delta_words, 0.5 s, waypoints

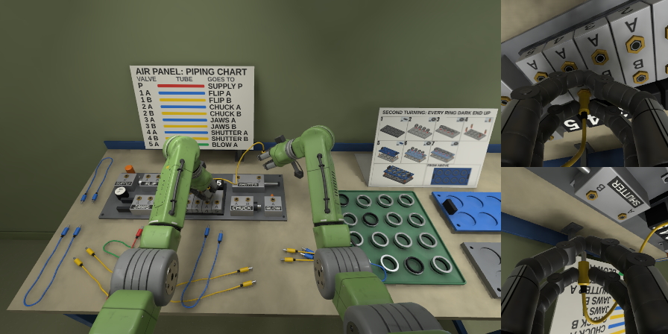R 56 588 611, -46 73 51, -74 0 -67, 0, tips 19 -4 147, 18 7 148, -18 11 147, -18 -13 147. L -158 674 528, 9 97 21, -91 0 42, 0, tips 18 3 145, 18 -6 145, -18 -11 146, -18 11 146. Base. Head 0 46. Camera 744, 0 72 70, 100 0 0

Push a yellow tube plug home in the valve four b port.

R right 0t500510496i500487494m500489496r500511496 L up 3 tipaway 0t500478485i500533477m500536477r500464477 B500500500
